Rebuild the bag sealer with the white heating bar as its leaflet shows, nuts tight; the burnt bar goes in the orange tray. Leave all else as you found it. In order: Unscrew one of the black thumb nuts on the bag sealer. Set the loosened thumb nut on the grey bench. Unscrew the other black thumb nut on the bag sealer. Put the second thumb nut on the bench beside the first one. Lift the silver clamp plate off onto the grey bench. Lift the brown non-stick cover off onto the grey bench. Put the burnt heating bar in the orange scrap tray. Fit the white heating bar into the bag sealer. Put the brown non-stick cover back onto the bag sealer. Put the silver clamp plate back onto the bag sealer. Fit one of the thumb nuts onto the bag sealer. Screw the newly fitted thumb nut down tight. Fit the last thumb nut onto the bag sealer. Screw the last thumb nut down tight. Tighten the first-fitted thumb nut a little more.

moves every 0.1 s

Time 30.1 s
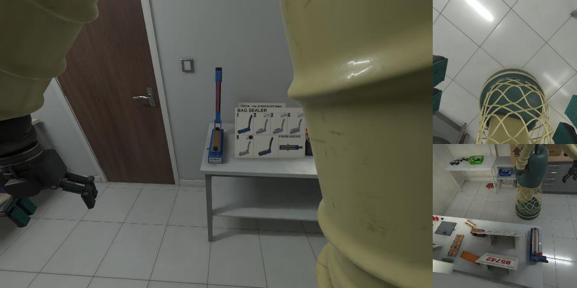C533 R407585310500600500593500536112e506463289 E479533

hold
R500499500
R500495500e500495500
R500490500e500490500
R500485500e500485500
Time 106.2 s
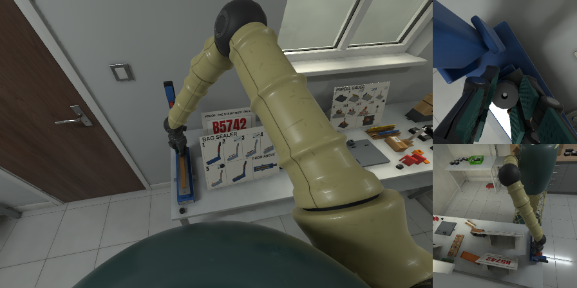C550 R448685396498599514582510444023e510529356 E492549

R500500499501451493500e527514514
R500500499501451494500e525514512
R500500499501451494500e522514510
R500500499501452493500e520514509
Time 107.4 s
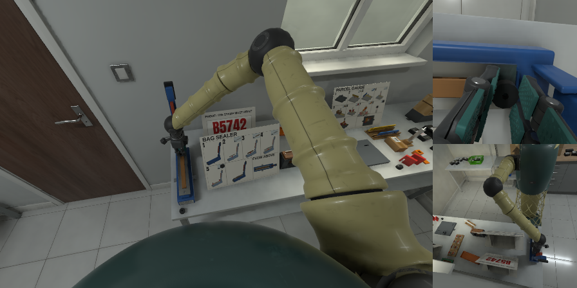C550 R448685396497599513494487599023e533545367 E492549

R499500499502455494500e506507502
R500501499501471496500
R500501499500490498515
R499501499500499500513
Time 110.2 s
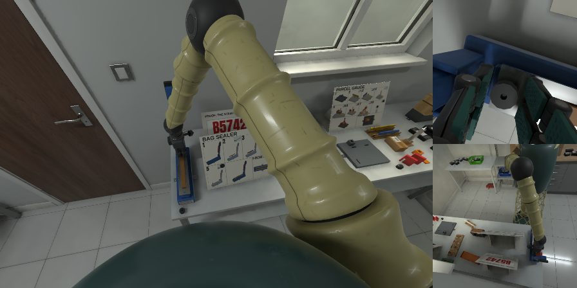C550 R448685396498599514520514403030e497524348 E492549

hold
hold
R500500499500499500492
hold
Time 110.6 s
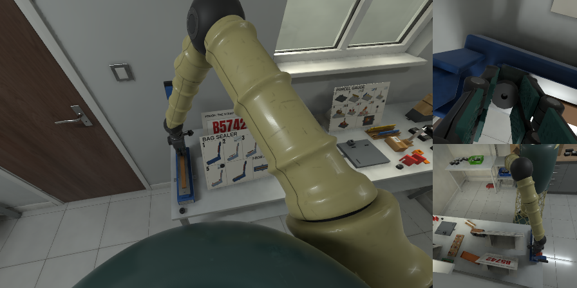C550 R448685396498599513521513403024e497525349 E492549

hold
R500500499501477497504
R500500499501454494500e523506513
R500500499501446493500e530509517
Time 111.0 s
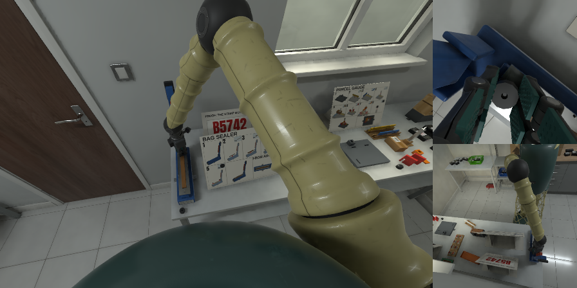C550 R448685396498599514552513415024e502526351 E492549

R500500499501445493500e531511517
R500500499501444493500e531512517
R500500499501444493500e530514516
R500500499501444493500e528515515
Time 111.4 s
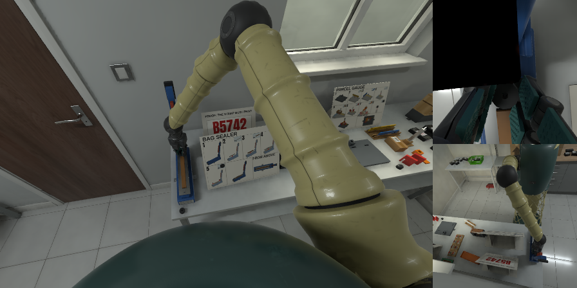C550 R448685396497599514600504492023e514530358 E492549

R500500499501445493500e527516513
R500500499501446493500e524515512
R500500499501447492500e520515510
R500500499501447492500e517514508
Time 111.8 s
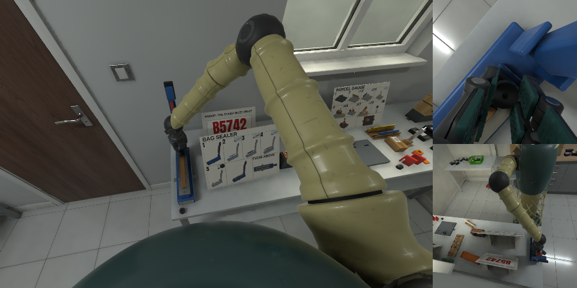C550 R448685396497599513575493566023e524537363 E492549

R500501499502447493500e516513507
R500501499502447493500e514512506
R500501499502447493500e512512505
R500501499502448493500e510511504
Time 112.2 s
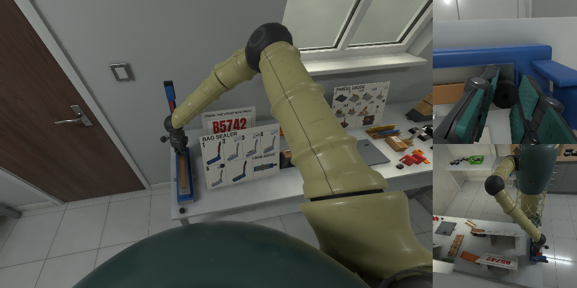C550 R448684396497599513515488598023e531542365 E492549

R500501499502449493500e515515506
R500501499501461494500e513514506
R500501499500481497500
R500501499500495499515
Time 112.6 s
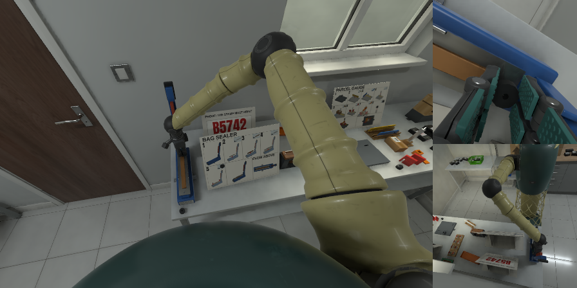C550 R448685396497599513460487591023e535547367 E492549

R500501499500499500512
hold
hold
R500499500500512502500e491492497
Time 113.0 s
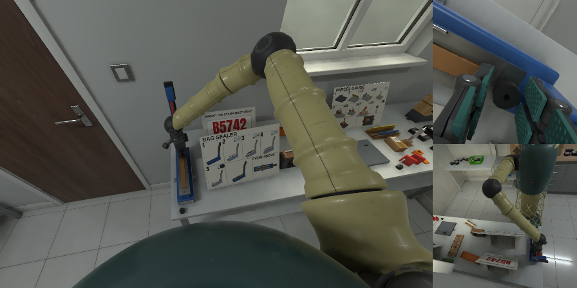C550 R448685396497599513462487592035e536547367 E492549

R499499500499533504500e486487495
R499499500499547506500e486488495
R500500500499552507500e488490495
R501500500499553507500e487490495
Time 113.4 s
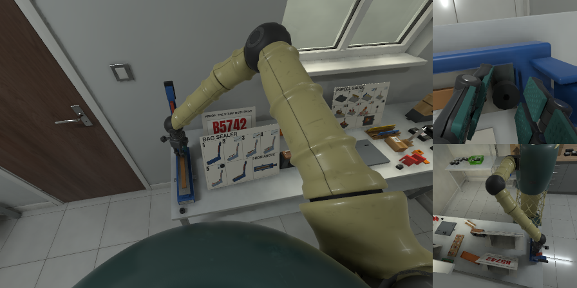C550 R448685396497599513531488594035e530541365 E492549

R500499500498552507500
R499500500498552507500
R499500500499552507500e482488492
R500499500499552507500e482488492
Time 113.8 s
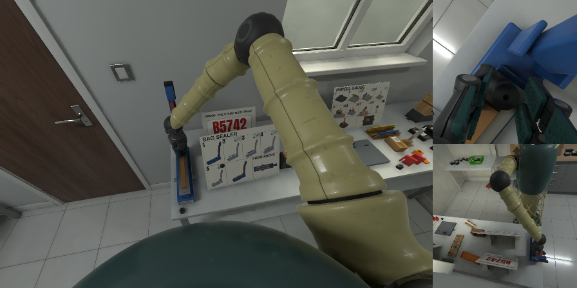C550 R448685396497599514590497544035e523536362 E492549

R501500499498553507500e481488491
R500499500498554507500e477487489
R500500500498555507500e476487488
R499499500499555507500e475487487
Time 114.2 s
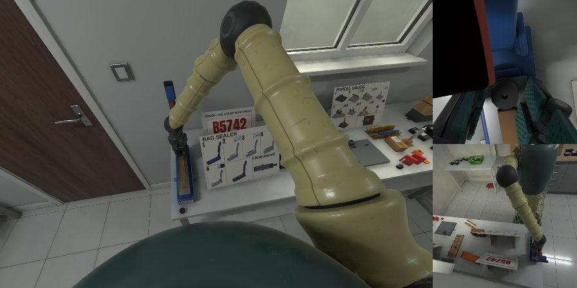C550 R448685396497599513593508464035e514531358 E492549

R500499500499555507500e473488486
R501500499498554507500e472489485
R500500500498554507500e472491484
R499500500499549506500e475493486
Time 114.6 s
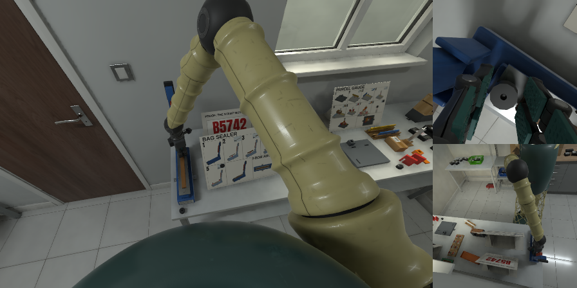C550 R448685396497599513545513412035e502526351 E492549

R499499500500529504500e486496491
R500499500500510501500
hold
R500499500500499500485
